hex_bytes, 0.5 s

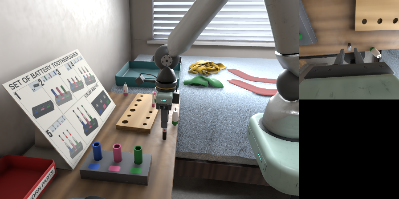R 50 393 652, 0 100 0, 16 0 99, 30. Base. Camera 467, 0 43 90, 100 1 0

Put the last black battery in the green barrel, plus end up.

8008018E9800800800B91800800800
